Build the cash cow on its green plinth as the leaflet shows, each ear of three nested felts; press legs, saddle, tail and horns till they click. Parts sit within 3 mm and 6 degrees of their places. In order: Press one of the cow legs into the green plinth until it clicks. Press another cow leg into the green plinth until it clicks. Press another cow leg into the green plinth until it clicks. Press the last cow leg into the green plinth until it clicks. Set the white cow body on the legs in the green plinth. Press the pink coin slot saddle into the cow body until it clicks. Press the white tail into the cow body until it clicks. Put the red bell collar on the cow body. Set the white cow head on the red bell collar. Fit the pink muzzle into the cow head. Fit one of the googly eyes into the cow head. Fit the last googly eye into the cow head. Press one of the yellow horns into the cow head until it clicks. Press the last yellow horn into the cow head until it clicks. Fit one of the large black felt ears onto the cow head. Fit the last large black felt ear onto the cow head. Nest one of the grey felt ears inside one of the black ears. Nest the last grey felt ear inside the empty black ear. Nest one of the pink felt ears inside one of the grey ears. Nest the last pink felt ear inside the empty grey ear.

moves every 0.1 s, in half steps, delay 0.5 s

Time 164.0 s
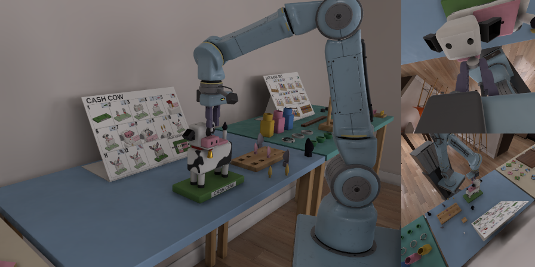C516 R509560484501600499567500574019e581484457

hold
hold
R500506500
R500512500
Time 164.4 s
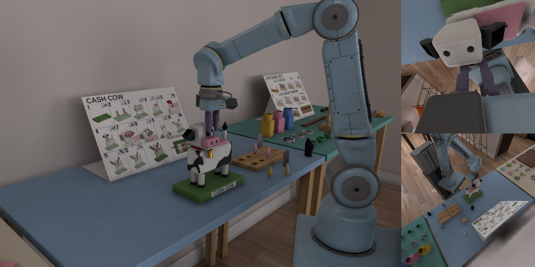C516 R509563485500600498566501575019e580484457

R500510500
hold
hold
hold
R500502500500500500514
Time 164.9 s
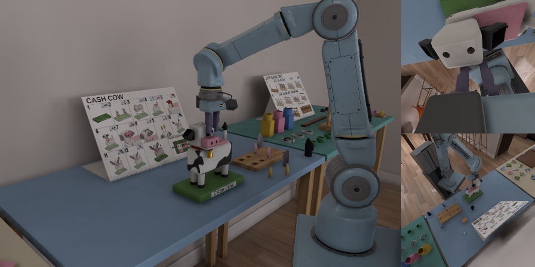C516 R509565485501600498566501575019e579484457

R500502500500500500506
hold
hold
hold
hold
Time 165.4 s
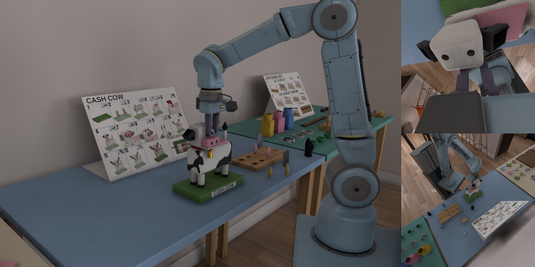C516 R509565485501600498566501575024e579484457

R500486500
R498472499
R498460499
R500456509501496498500
R504468550506484501500
R505482595512474503507
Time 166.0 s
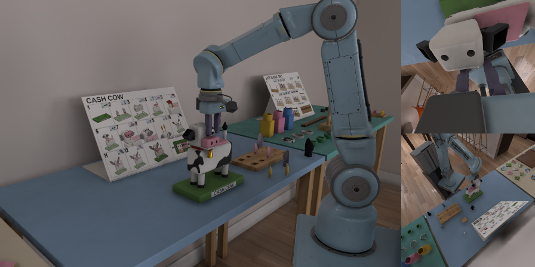C516 R509565485501600498566501575025e580484457

R506492621514466502500
R509496631516462503500
R510500634516460503500
R508500638518460504500e467514533
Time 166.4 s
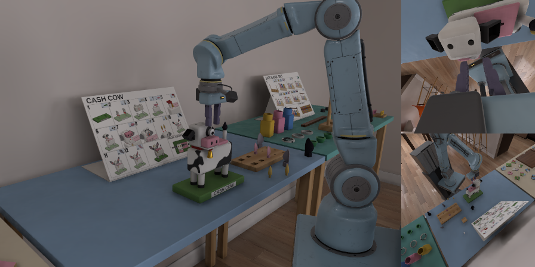C516 R509556486501600499564500577025e581484457

R507500635519462502500
R507500635520462500500
R509500636520462500500
R508500638520462500500
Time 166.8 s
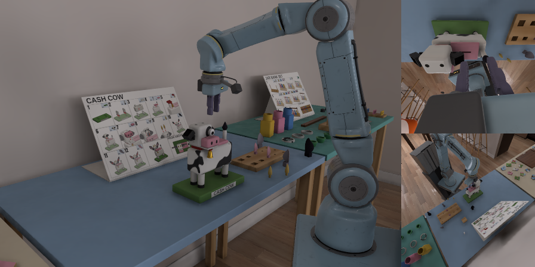C516 R511554517497599511538491592032e576486464

R508500638521462498500
R507500635521462496500
R506498637521462496500
R508502638521464496500
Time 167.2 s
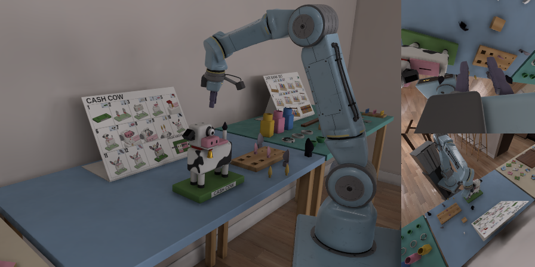C516 R512554543492597521514480597032e569490474

R507512635521464496500
R505530619519466497500
R502572578513478499500
R500612535506492501500
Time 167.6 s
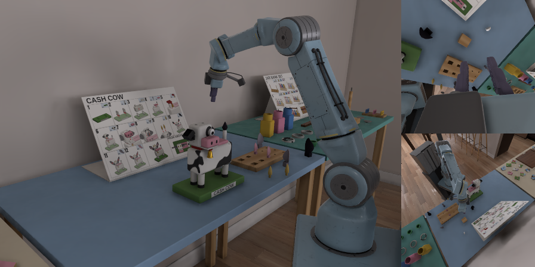C516 R514554573486594532485466593032e564497491

R497630507
R497636501502500501500
R498628499
R499620497
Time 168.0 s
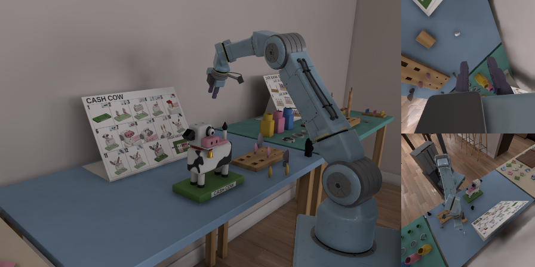C516 R515559600480589540461455581032e563508508

R501596498
R500564500
R500530500
R500510500
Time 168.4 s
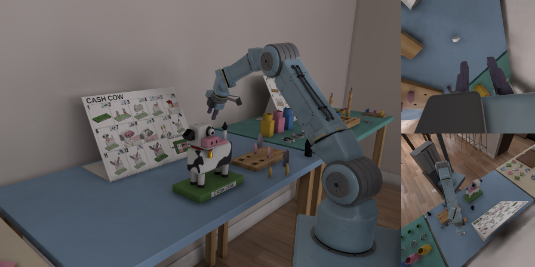C516 R515590602479588542460453579032e561514514

hold
hold
hold
hold
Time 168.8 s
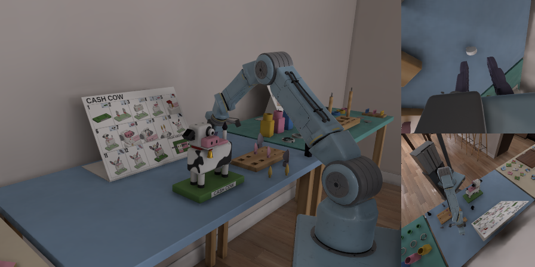C516 R515605602479588542460453579032e559520518

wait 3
R494512504
R488522508
R489524510
R493516510
R497510507
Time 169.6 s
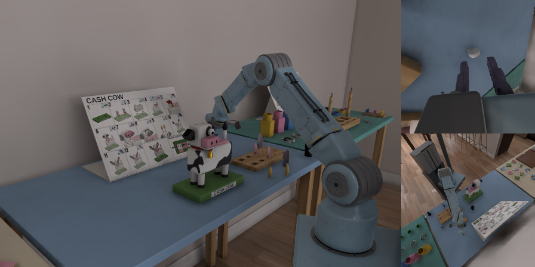C516 R515605602479588542460453579032e559520518

hold
R499498502
R499498502500498500482
hold
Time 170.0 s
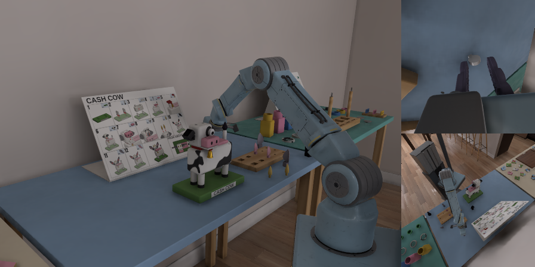C516 R513610604479588542460453579032e557524520

hold
hold
hold
hold
